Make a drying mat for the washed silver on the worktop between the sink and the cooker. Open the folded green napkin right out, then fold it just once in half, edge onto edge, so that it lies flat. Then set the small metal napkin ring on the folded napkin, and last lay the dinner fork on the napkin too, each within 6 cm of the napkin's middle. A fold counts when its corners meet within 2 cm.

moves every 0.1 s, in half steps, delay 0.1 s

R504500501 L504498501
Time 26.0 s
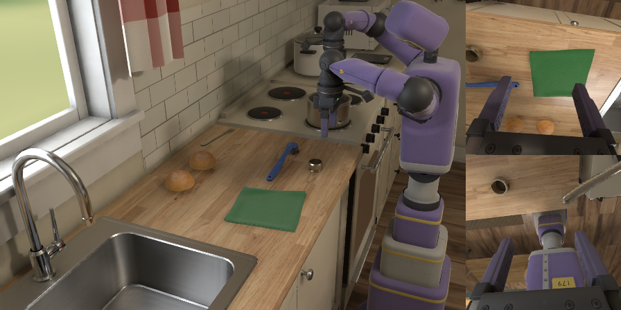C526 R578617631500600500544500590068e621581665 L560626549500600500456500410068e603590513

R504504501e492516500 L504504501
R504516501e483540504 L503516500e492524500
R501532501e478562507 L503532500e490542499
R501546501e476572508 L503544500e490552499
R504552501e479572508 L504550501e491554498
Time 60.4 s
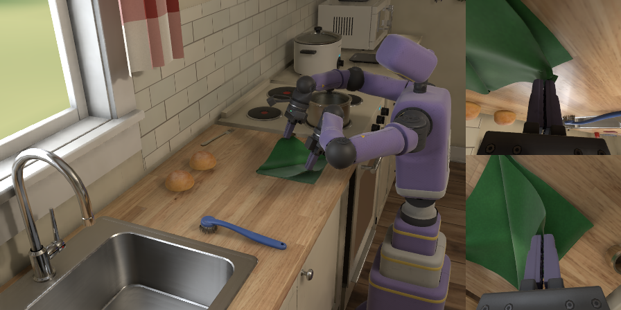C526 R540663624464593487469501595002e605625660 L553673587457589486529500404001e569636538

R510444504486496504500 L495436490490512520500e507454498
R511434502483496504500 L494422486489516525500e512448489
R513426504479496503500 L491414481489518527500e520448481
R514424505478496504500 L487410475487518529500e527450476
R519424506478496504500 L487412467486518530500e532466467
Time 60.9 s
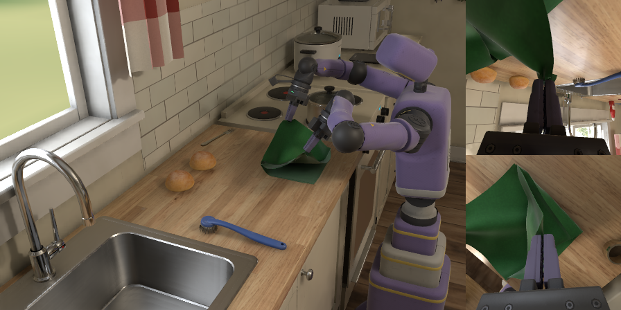C526 R542644625462588470466517592002e608620664 L550652582435575486515495401001e574622533

R524424506478496504500 L485412460486520530500e536488457
R533426505478496504500 L485414448487520532500e541508448
R543428503478496504500 L485414438487518532500
R550430502478496504500 L487416431487518532500
R555432499479496503500 L486418428486518530500
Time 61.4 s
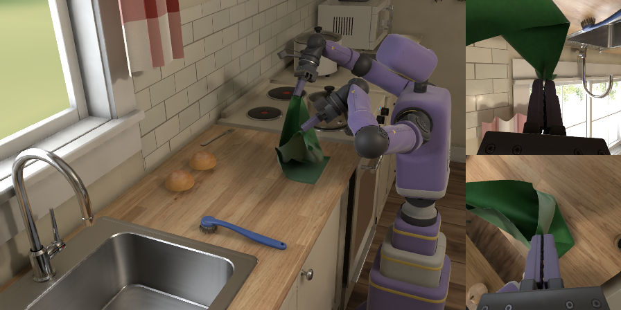C526 R550626626461579453462532587002e613616668 L546631569416554492501487401001e584623522

R561430495479496503500 L491416430486518530500
R565428491478496504500 L498416431487518532500
R572428486478496504500 L509416436487518532500
R577430480479494503500 L518418441486518530500
R584434473479494503500 L527422446487516529500
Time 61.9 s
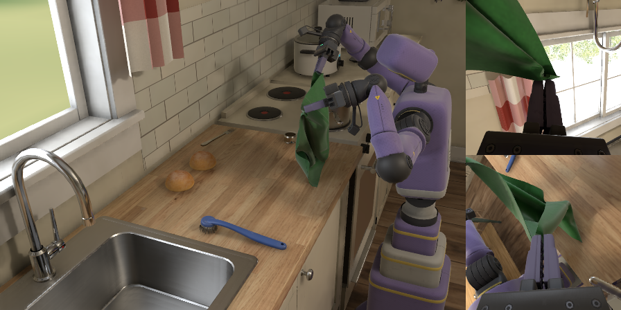C526 R569604623460565436457549576002e622612677 L546606549404526505487472405001e597636510

R588440469479496503500e531484517 L533428449489516527500
R588446469482496502500e532484515 L539436451490514526500e521514492
R583452467485496502500e525486509 L539444457493512523500e518508492
R573460469486496501500e520486505 L536454466494510519500e511504497
R561470477489496501500 L530464473495508514500e506500497
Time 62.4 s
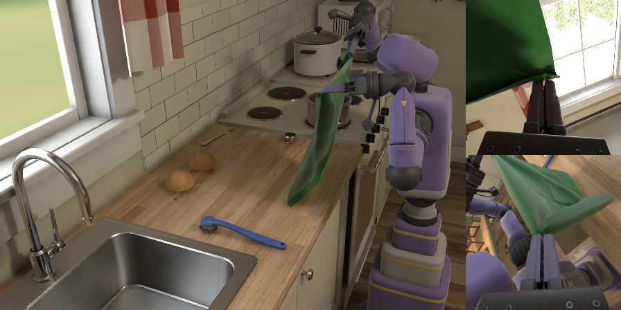C526 R591590614461553425453559566002e631607680 L555590536402506517482461410001e601640508

R547478483493498499500 L523472480496504510500e501498499
R535484488494498500500 L519480488496502507500e500498497
R520492496 L511490494
L504496498
hold
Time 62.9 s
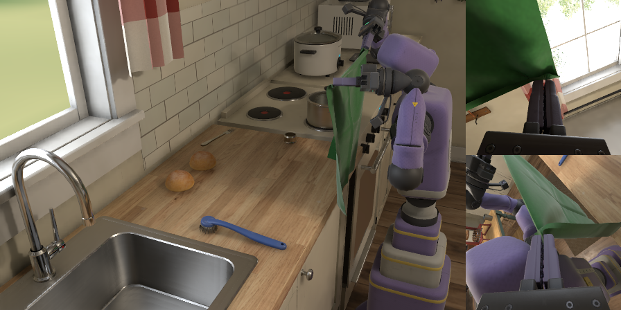C526 R598587611461550422452561563002e633605681 L559586533402501520481458411001e601639508

hold
hold
hold
hold
hold
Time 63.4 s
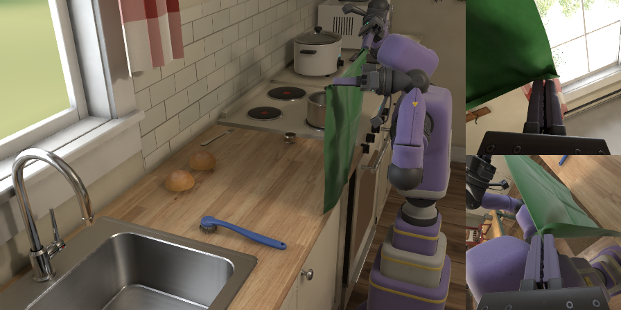C526 R598587611462550422452561563002e633605681 L559586533402500520481458411001e601639508

hold
hold
hold
hold
hold
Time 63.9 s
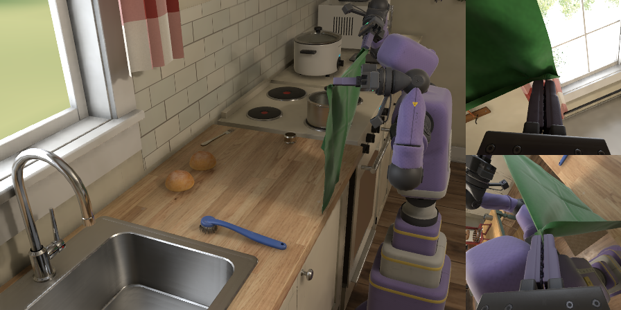C526 R598587611462550422452561563002e633605681 L559586533402500520481458411001e601639508

hold
hold
hold
hold
hold
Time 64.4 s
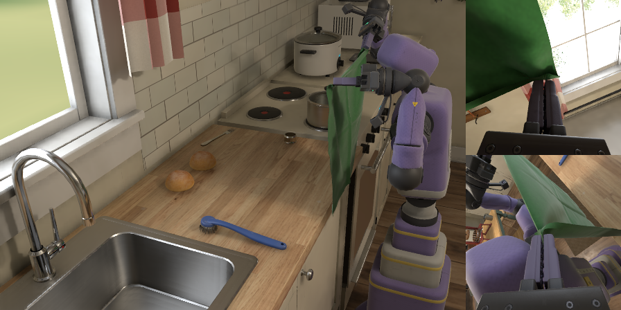C526 R598587611462550422452561563002e633605681 L559586533402500520481458411001e601639508

hold
hold
hold
hold
hold
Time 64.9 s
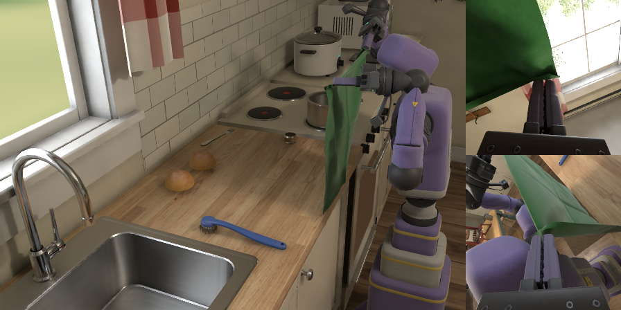C526 R598587611462550422452561563002e633605681 L559586533402500520481458411001e601639508

hold
hold
hold
hold
hold
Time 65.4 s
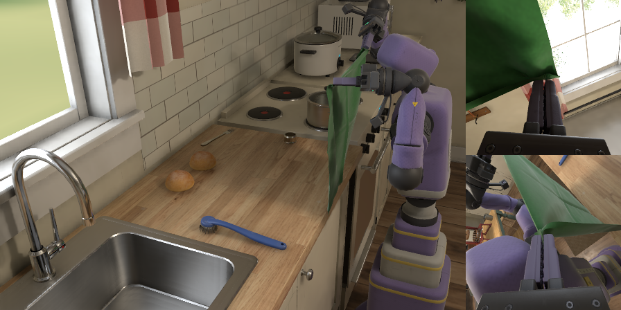C526 R598587611462550422452561563002e633605681 L559586533402500520481458411001e601639508

hold
hold
hold
hold
R492514509500508497500 L486514506499500499500
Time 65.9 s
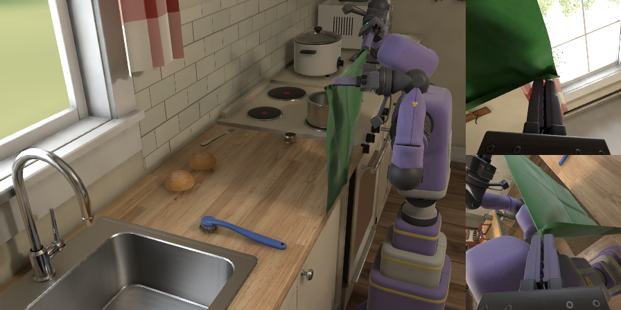C526 R598587611462550422452561563002e633605681 L559586533402500520481458411001e601639508

R475530515498516493500 L471530514496498496500
R459544525498522490500 L460544520493498493500
R451554531497528489500 L450554525490498491500
R446554533497532489500 L445554528491498489500
R446550533497534489500 L445550528489498488500
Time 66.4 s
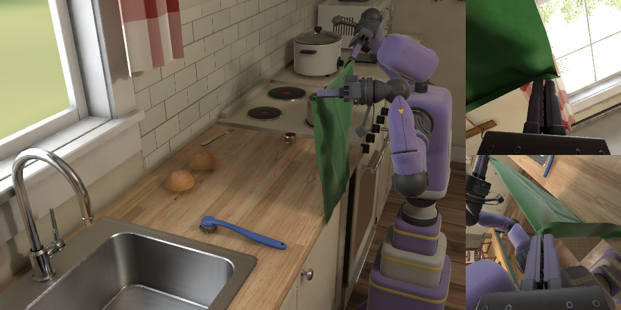C526 R586599617449551430472567569002e634611685 L547598539402508519479453414001e605643507

R446548533495534488500 L446548527488498489500
R446546533495534488500 L446546527488498489500
R448546531494536489500 L446546527489498488500
R448548531492536490500e500506503 L448548528489498488500
R446552533492536490500 L448552528491498489500
